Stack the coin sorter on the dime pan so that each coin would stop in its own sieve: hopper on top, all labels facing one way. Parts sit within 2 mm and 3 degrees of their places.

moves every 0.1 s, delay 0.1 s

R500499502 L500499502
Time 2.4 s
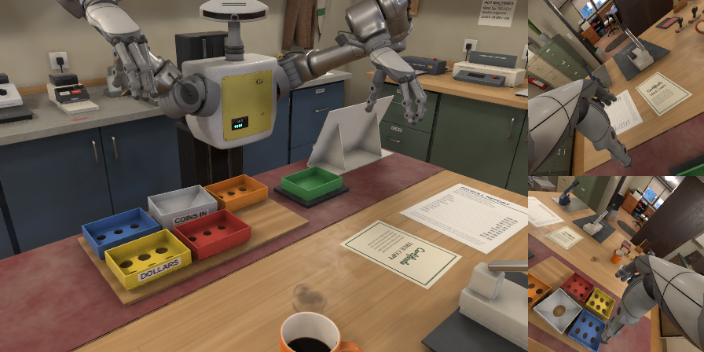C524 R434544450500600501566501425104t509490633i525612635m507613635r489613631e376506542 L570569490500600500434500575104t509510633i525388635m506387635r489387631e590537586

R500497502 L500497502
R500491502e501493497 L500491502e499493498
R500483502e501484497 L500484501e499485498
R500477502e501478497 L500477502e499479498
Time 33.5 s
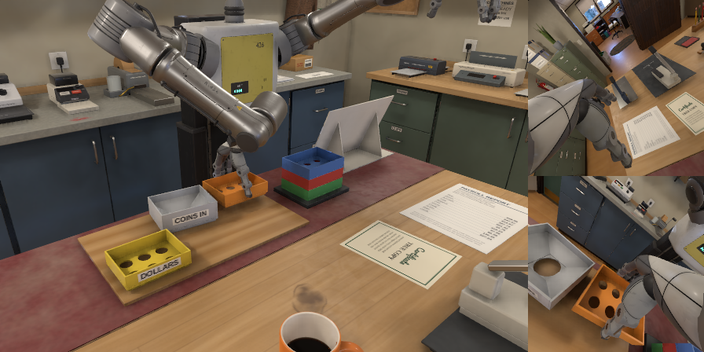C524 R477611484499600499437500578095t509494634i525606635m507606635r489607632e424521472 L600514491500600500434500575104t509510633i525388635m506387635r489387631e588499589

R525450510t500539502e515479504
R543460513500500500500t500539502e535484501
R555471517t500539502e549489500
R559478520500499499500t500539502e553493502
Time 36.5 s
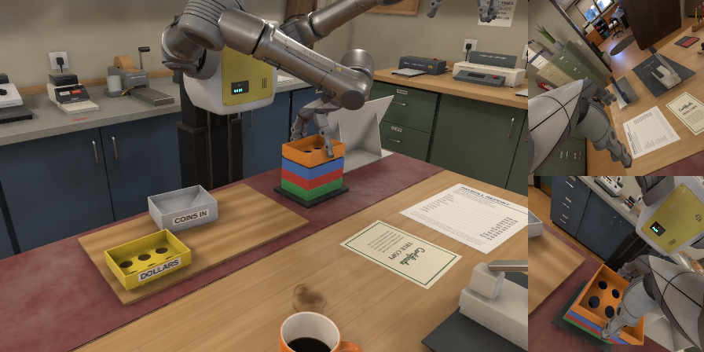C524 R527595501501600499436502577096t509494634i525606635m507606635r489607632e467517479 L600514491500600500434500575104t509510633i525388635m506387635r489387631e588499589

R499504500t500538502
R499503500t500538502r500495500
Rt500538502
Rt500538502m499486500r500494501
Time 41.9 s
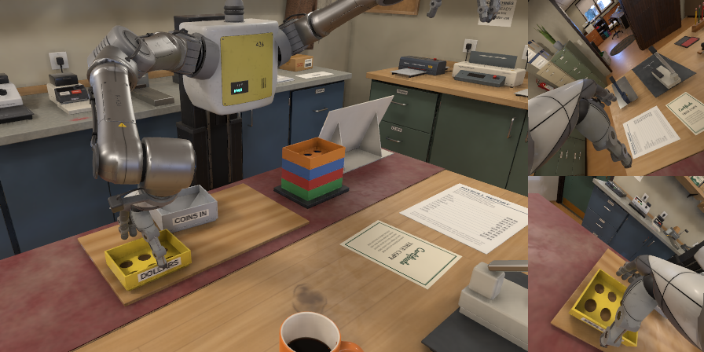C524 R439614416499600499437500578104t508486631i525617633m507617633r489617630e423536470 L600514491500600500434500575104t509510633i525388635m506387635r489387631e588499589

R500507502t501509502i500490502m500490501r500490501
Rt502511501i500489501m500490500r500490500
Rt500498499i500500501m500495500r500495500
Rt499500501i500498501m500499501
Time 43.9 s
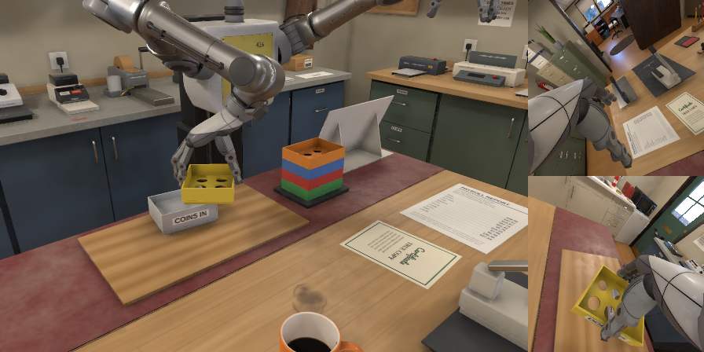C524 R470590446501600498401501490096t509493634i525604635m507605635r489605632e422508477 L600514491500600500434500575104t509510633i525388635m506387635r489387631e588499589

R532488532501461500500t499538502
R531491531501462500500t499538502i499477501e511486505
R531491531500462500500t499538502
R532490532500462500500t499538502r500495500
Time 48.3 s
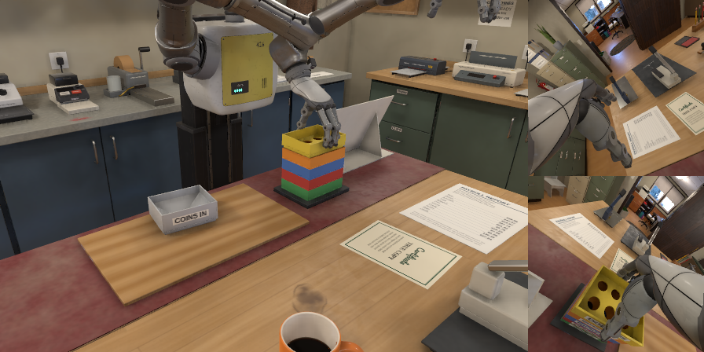C524 R530587505499600501564502423096t509492634i525604635m507605635r489605631e450496484 L600514491500600500434500575104t509510633i525388635m506387635r489387631e588499589

Rt498536503
R499499501499500499500t498536503
R499498500t498536503
R499496500t498536503
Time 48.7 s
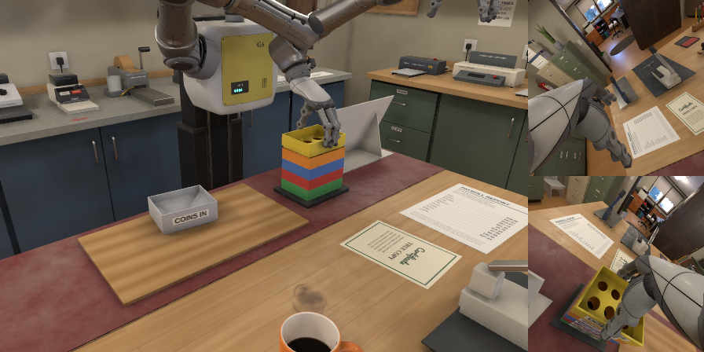C524 R530587505499600500564501423096t509492634i525604635m507605635r489605632e450496484 L600514491500600500434500575104t509510633i525388635m506387635r489387631e588499589

R500494500t498536503
R500494501t498536503r500495500
R500496501t498536503
Rt498536503
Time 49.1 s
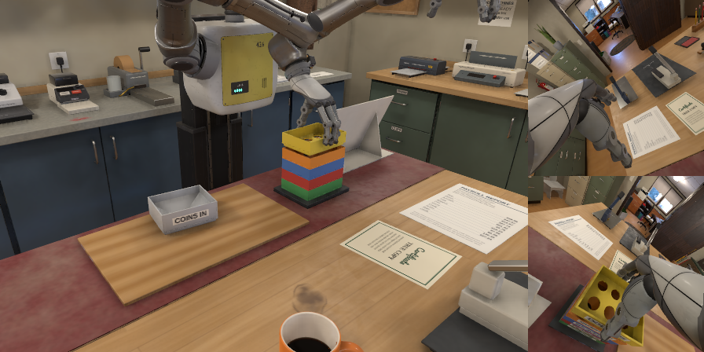C524 R530586505500600500564500423096t509492634i525604635m507605635r489605631e449495484 L600514491500600500434500575104t509510633i525388635m506387635r489387631e588499589

Rt497536503i499476501r500494501
Rt497536503
Rt497536503
Rt497536503
Rt497536503m499487500r500495500
R500501503500499500500t497536503
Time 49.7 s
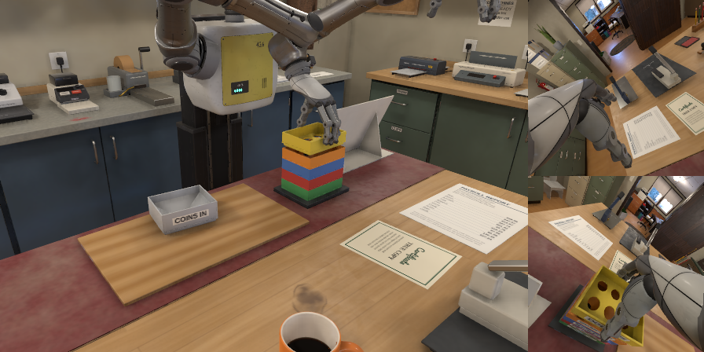C524 R530586505500600500564500423096t509492634i525604636m507604635r489605632e449495484 L600514491500600500434500575104t509510633i525388635m506387635r489387631e588499589

R500504503t497536503
R500505502t497536503r500494501
R500505501t497536503
R500504501t497536503
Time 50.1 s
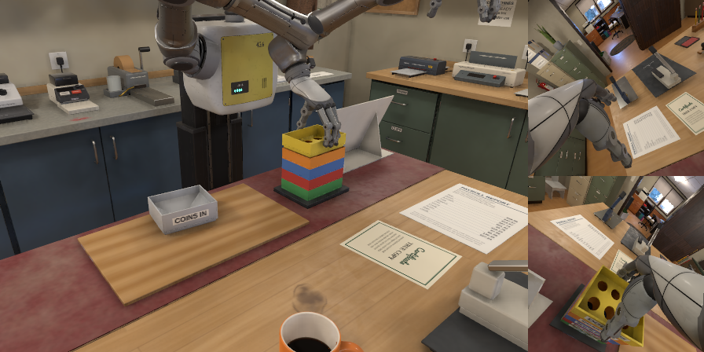C524 R530587505499600500564501424096t509492634i525604636m507604636r489605631e450496483 L600514491500600500434500575104t509510633i525388635m506387635r489387631e588499589

R500504501500501500500t497536503r500495500
Rt497536503
R500500501t497536503
Rt497535503r500494501
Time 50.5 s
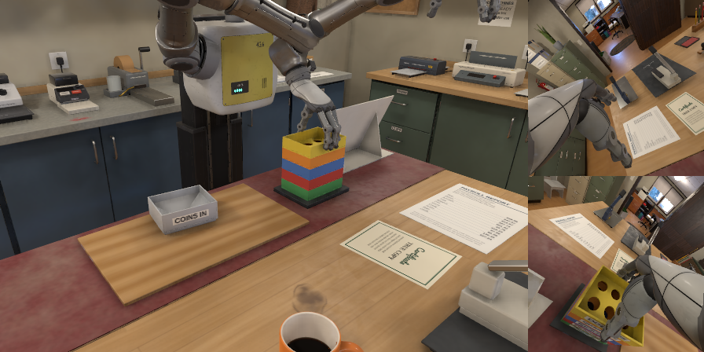C524 R530589505499600500564501423096t509492633i525604636m507604636r489605631e451497483 L600514491500600500434500575104t509510633i525388635m506387635r489387631e588499589

Rt497535503
Rt497527503i499482501m500490500r500495500
Rt499509502i500494501m500497500r500499500
R499499502t500500499i500501500m500501500r500501500
hold
Rt500500499i500501500m500501500r500501500
R499499501i500501500m500501500r500501500
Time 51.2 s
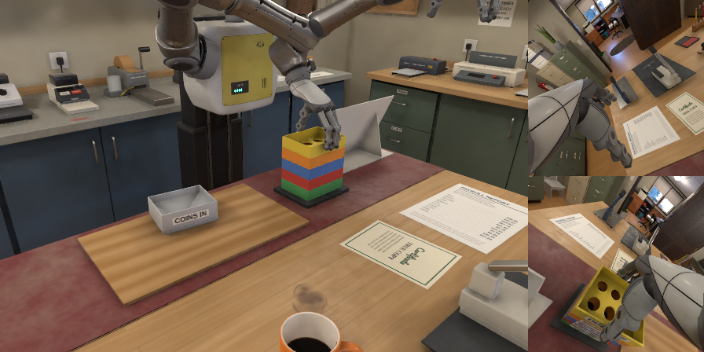C524 R530589506500600500564501423099t509490632i525606635m507606636r489606631e451497483 L600514491500600500434500575104t509510633i525388635m506387635r489387631e588499589

R498496501t500497498i500503500m500503500r500503500
R497486500t499493496i500507499m500508499r500508499
R493475498t499494497i500509497m500509498r500510498
R477473489t500497499
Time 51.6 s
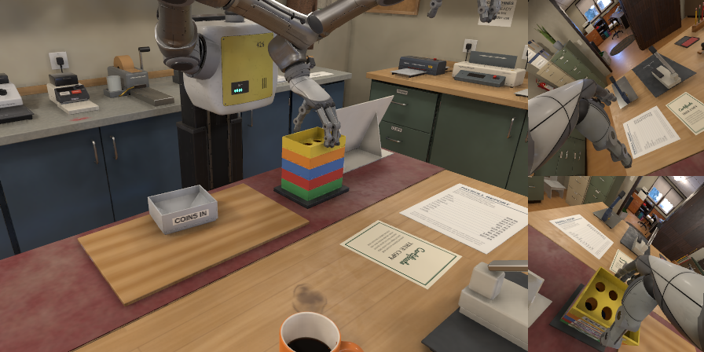C524 R530585505500600500564501423104t508485629i525612635m507612635r489612631e450496483 L600514491500600500434500575104t509510633i525388635m506387635r489387631e588499589

R460478480501501500500t500500501e442496500
R447488474501502500500t500501502i499501500
R443497472500503500500t500502501
R443504471500504500500t500502501m499501500
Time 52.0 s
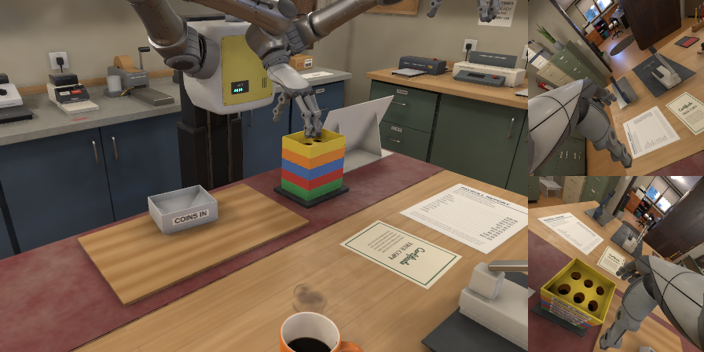C524 R513578496500600501563501422104t508484630i525616633m507616634r489617629e427494484 L600514491500600500434500575104t509510633i525388635m506387635r489387631e588499589

R444507472500504500500
R444512474500504500500e433524515
R444518476500503500500e437526520
R446524476500504500500
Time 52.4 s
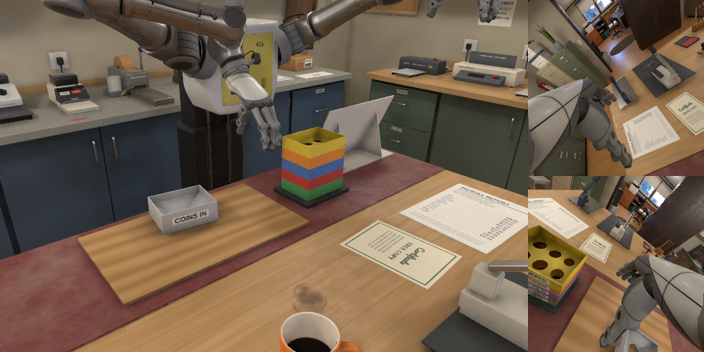C524 R490582484501600501558500419104t508486631i525616633m506617634r489617629e396503487 L600514491500600500434500575104t509510633i525388635m506387635r489387631e588499589

R448528476500504500500
R449528477499504500500
R450526479499503500500
R454524481500503500500
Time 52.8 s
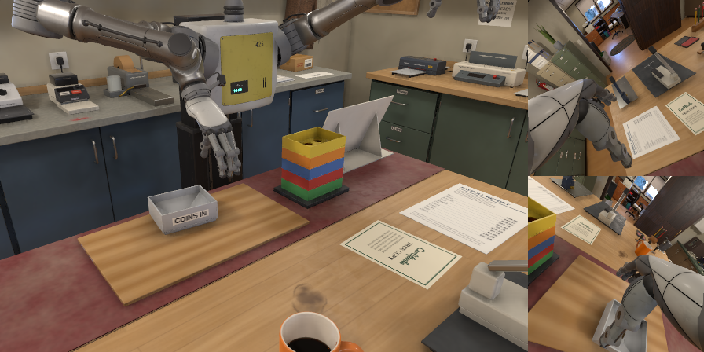C524 R468594473502600501554500416104t508486631i525616633m506617634r489617629e373515498 L600514491500600500434500575104t509510633i525388635m506387635r489387631e588499589

R459521481
R470517486
R480512491499501500500
R490506496e497504503
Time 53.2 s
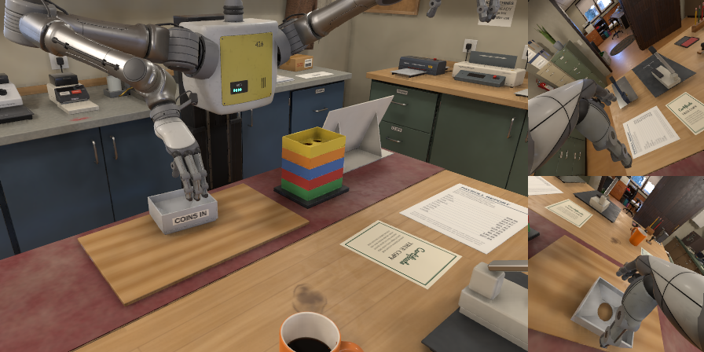C524 R453603465502600501553500415104t508486631i525616633m506617634r489617629e361521508 L599514491500600500434500575104t509510633i525388635m506387635r489387631e588499589

R496502499e499504500
hold
hold
hold
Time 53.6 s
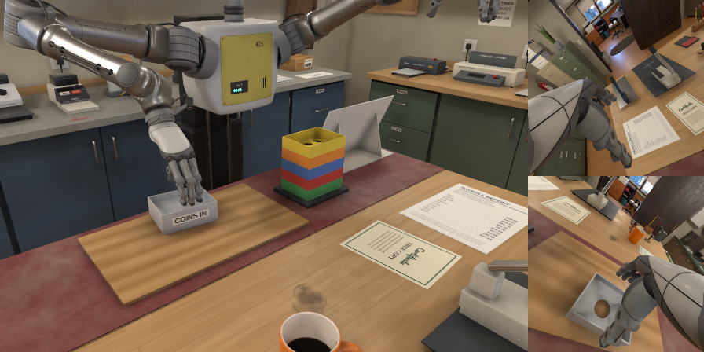C524 R451604464502600501552499415104t508486631i525616633m506617634r489617629e359523510 L600514491500600500434500575104t509510633i525388635m506387635r489387631e588499589

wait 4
R502504503500501501500
R503510503500501502500
R503515502
R502516501t500502501i500498501m500497501r500498501
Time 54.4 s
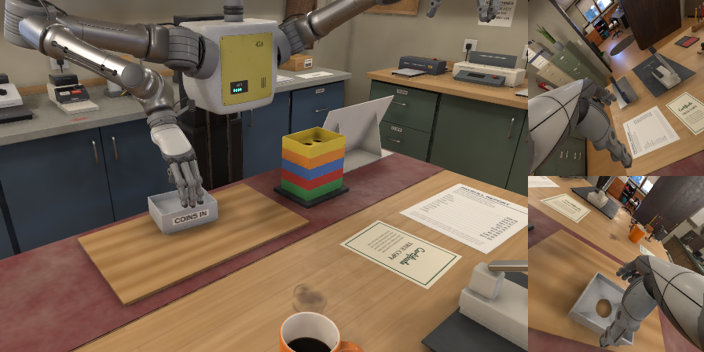C524 R452606465501600501551500414104t508486631i525616633m506617634r489617629e361522507 L600514491500600500434500575104t509510633i525388635m506387635r489387631e588499589

R501514502t501505503i500495503m500494502r500494502
R501509502500500500500t501508502i500491502m500491501r500491502
Rt501510502i500489502m500490501r500490501
R500500501t500503500i500493500m500495500r500495500
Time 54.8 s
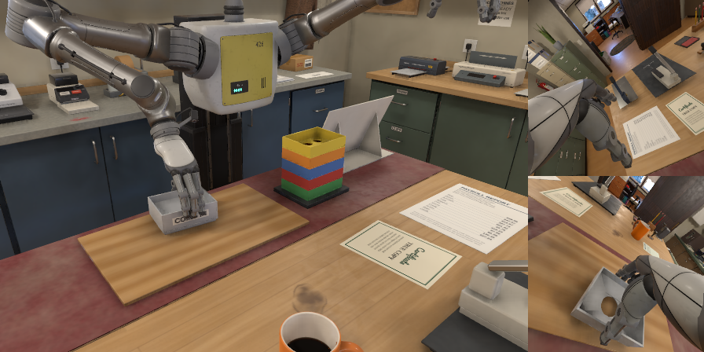C524 R452612465501600501551500414104t509489633i525613635m506612635r489613631e365520504 L600514491500600500434500575104t509510633i525388635m506387635r489387631e588499589

Rt500496499i500504499m500495500r500496500
Rt499509502i500499500
R500499502t500525503i500490502m500494500r500499500
Rt501538502i499480503m500491500
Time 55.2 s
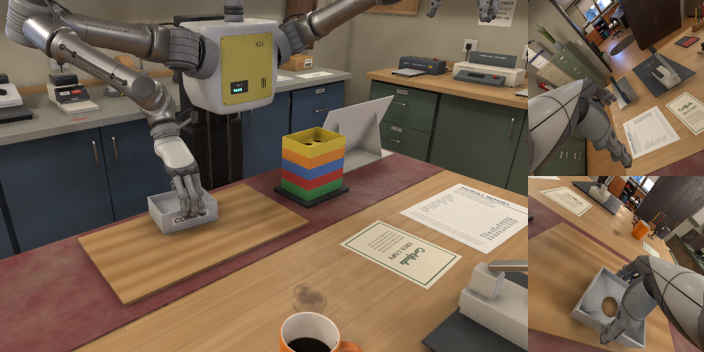C524 R452613464501600501551500414101t509489632i525609636m506604635r489605631e365520503 L600514491500600500434500575104t509510633i525388635m506387635r489387631e588499589

R501497502t500535501i499484503m500490500r500493501
R504489503500503500500t501538502i499478501m500483499
R510479506500508500500t500537502r500492501
R521469512501520500500t501538502i499479501
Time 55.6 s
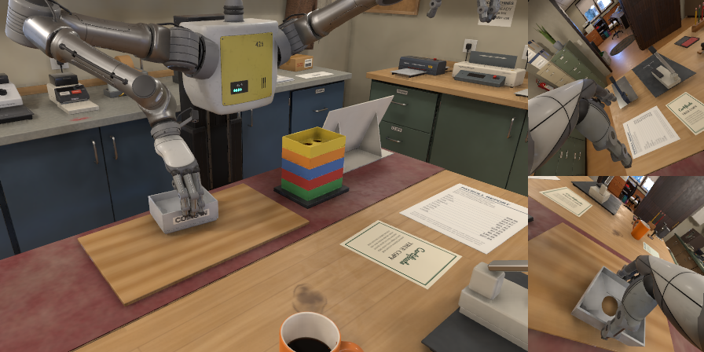C524 R453611465501600501550501413095t509494633i525606637m506605635r489605631e365520504 L600514491500600500434500575104t509510633i525388635m506387635r489387631e588499589

R530462516501531500500t501540502i499483501
R534462517500538501500t501540502
R534465517500541501500t501540502
R533468516500541501500t501540502
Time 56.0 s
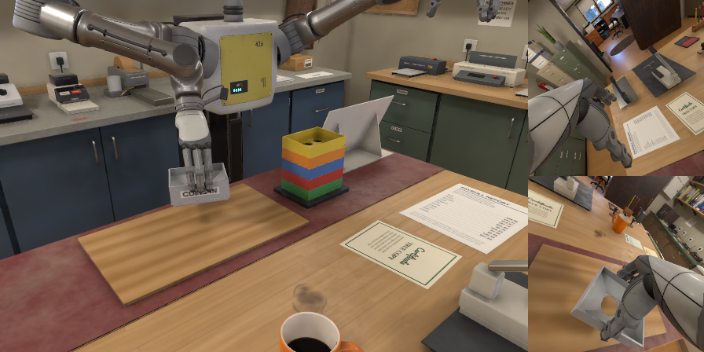C524 R463598470502600502513502401095t509493633i525604636m506604635r489605632e379513493 L600514491500600500434500575104t509510633i525388635m506387635r489387631e588499589

R530470516500541501500t501540502e578474473
R528472516500541501500t501540502e573477481
R527473515501541501500t500540502e566482488
R527474515501541501500t500540502e560487492
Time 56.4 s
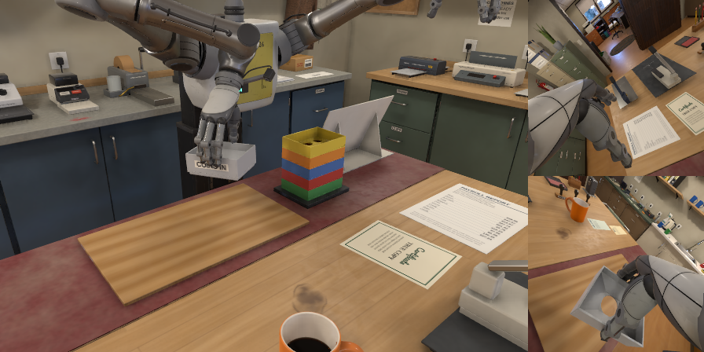C524 R476586476503600501455502411095t509493634i525604636m506604635r489605632e409503482 L600514491500600500434500575104t509510633i525388635m506387635r489387631e588499589

R529474515501541501500t500540502e555489496
R530475515501541500500t500540502e553484503
R530477515501541500500t500540502e547486505
R531479516501541500500t500540502e541493503
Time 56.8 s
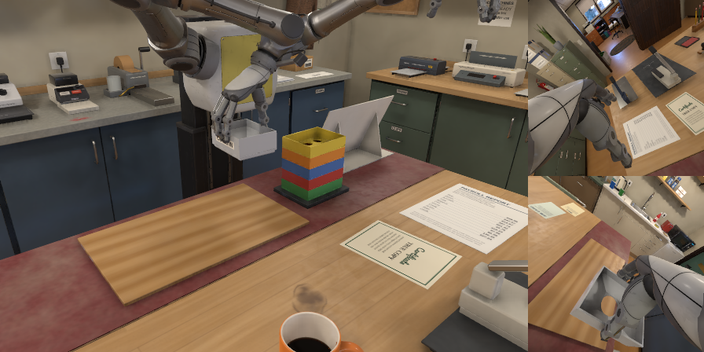C524 R486577481503600500417502445095t509493634i525604636m506604635r489605632e431496482 L600514491500600500434500575104t509510633i525388635m506387635r489387631e588499589

R532482517501541500500t500540502e537501501
R532487518501541500500t500540502e534504500
R533491520501541499500t500539502e530506500
R537494521501541499500t500539502e529506501
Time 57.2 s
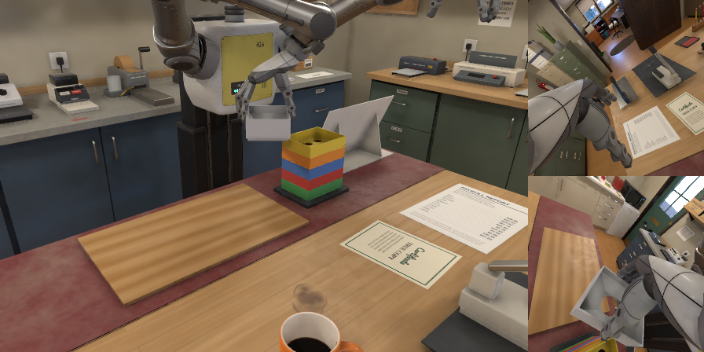C524 R500569488502600499400502508095t509493634i525604636m506604635r489605632e446495483 L600514491500600500434500575104t509510633i525388635m506387635r489387631e588499589

R542496522501540499500t500539502m500485500
R546501523501538499500t500539502
R546507523501533499500t500539502
R534513517501522499500t500539502
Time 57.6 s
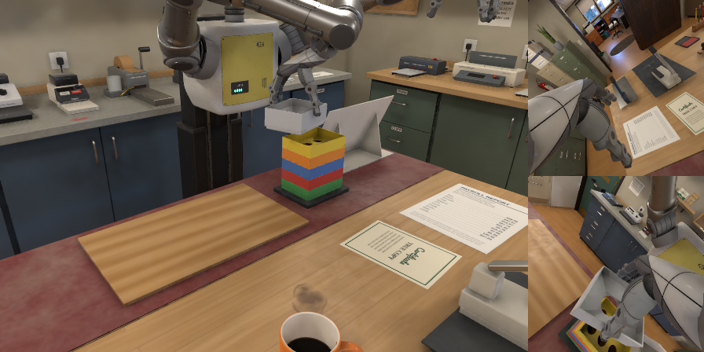C524 R516567496501600499421502561095t509493634i525604636m506604635r489605632e457497484 L600514491500600500434500575104t509510633i525388635m506387635r489387631e588499589

R519516510500511499500t500539502
R508512506500504498500t500539502
R503505504t500539502
R500501502500501499500t500539502
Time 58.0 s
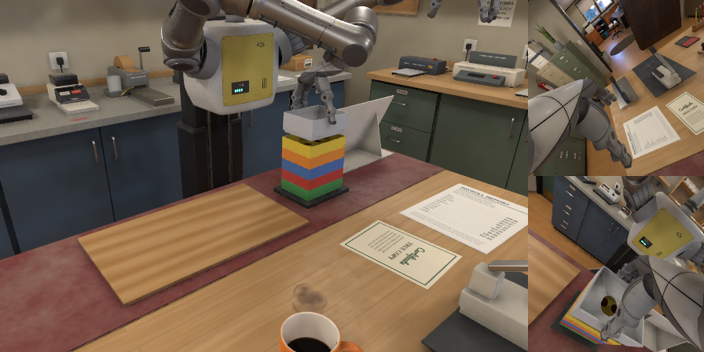C524 R526573501501600498435502576095t509493634i525604636m506604635r489605632e464501484 L600514491500600500434500575104t509510633i525388635m506387635r489387631e588499589

Rt500539502
Rt500539502
Rt500539502
Rt500539502m499484500
Rt499539502
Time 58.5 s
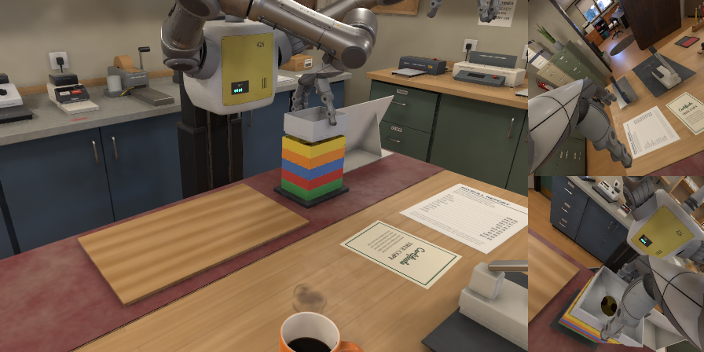C524 R527574502502600499436502577095t509493634i525604636m506604635r489605632e464501484 L600514491500600500434500575104t509510633i525388635m506387635r489387631e588499589

Rt499539502
Rt499539502
R499499501t499539502
Rt499539502
Rt499539502
Rt499539502
R498500502t499538502
R497501502t499538502
R497503502t499538502
R499505501t499538502
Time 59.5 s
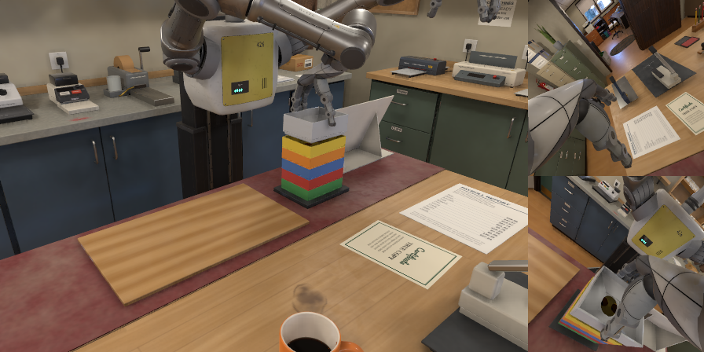C524 R526574502502600499436502577095t509493634i524604636m506604635r489605632e463501484 L600514491500600500434500575104t509510633i525388635m506387635r489387631e588499589

R500505501t499538502i500481501
R501505501501500499500t499538502
R500504500502500498500t499538502
R499502500t499538502
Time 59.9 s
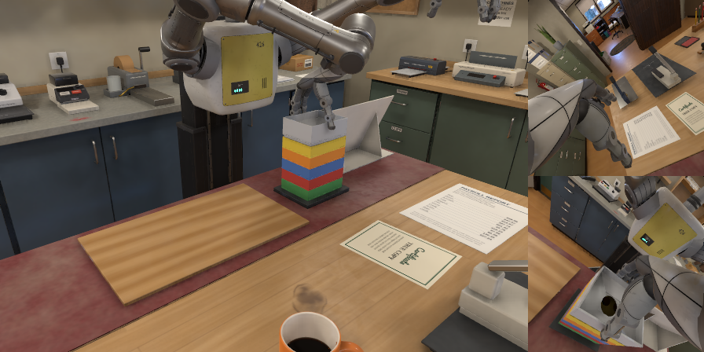C524 R526577502502600499436502577095t509493634i525604636m506604635r489605632e464503483 L600514491500600500434500575104t509510633i525388635m506387635r489387631e588499589

Rt498538502
Rt498538502
Rt498538502
Rt498538502
Rt498538502
R499499500t498536503i499482502m500485500
Rt499517503i500492501m500493500r500497500
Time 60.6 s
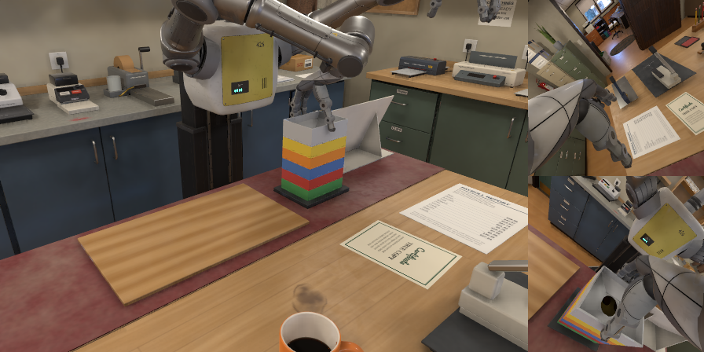C524 R526577501503600501436502577095t509493634i525604636m506604635r489605632e463504483 L600514491500600500434500575104t509510633i525388635m506387635r489387631e588499589

Rt500501500i501500500m499500500r500501500
R499499501t500501500i500501500m500501500
R498500501t500501500r500501500
Rt500500501i500501500m500501500r500501500
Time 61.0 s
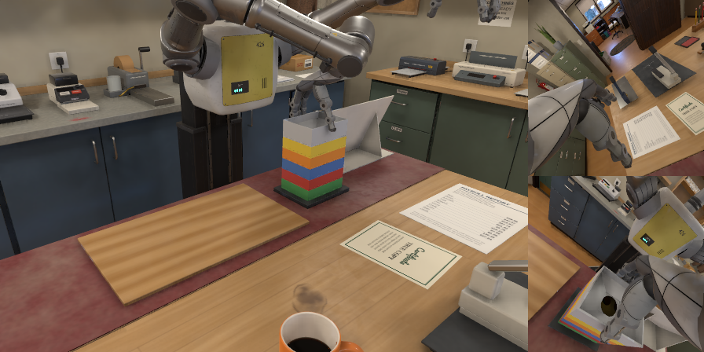C524 R526577501503600501436502577099t509490633i525606636m506606635r489606631e463504482 L600514491500600500434500575104t509510633i525388635m506387635r489387631e588499589

R499499502t500499500i500501500m500501500r500502500
R499492502t500496498i500504500m500506500r500506500
R499482501t499493496i500509497m500510498r500510498
R494471496t499495497
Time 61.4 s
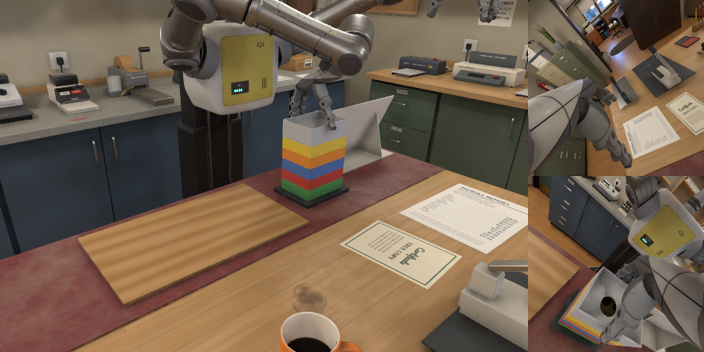C524 R526576501503600501436502577104t508488632i525610635m506610635r489611631e462503483 L600514491500600500434500575104t509510633i525388635m506387635r489387631e588499589

R485464490t500499499
R473466481t500502501i500506497
R463475473
R459484470
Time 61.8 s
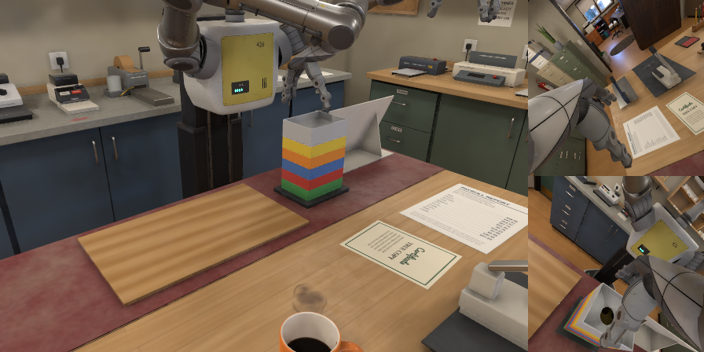C524 R518562495504600501436502577104t508485630i525612635m506616633r489617630e455498483 L600514491500600500434500575104t509510633i525388635m506387635r489387631e588499589

R459489472
R465493478
R475495484e483500499
R484497490e493499500
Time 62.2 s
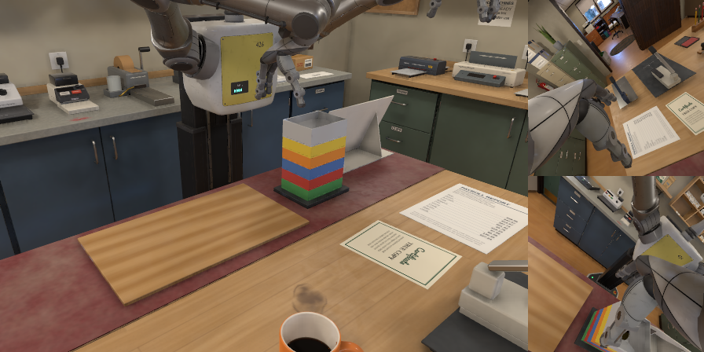C524 R503558484504600501436502577104t508486631i524613634m506616633r489617630e439498481 L599514491500600500434500575104t509510633i525388635m506387635r489387631e588499589

R493497496
R497498499
R499499501
hold
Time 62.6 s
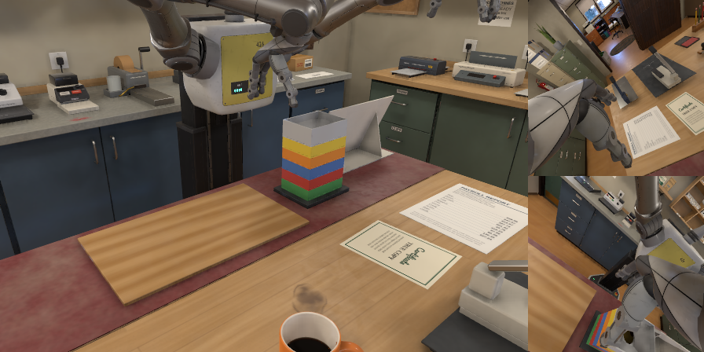C524 R500558481504600501436502577104t508486631i524613634m506616633r489617630e436497481 L600514491500600500434500575104t509510633i525388635m506387635r489387631e588499589

hold
hold
hold
hold
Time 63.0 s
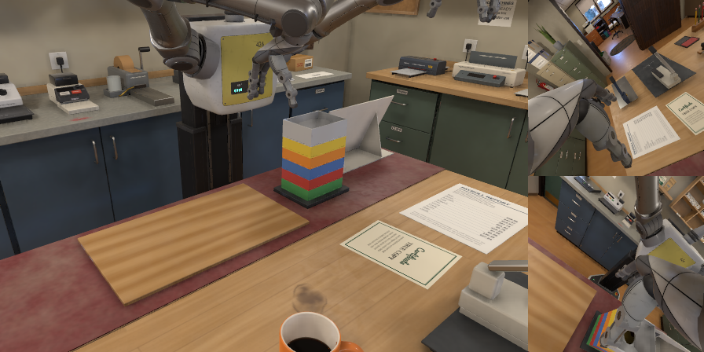C524 R500558481504600501436502577104t508486631i524613634m506616633r489617630e436497481 L600514491500600500434500575104t509510633i525388635m506387635r489387631e588499589

hold
hold
hold
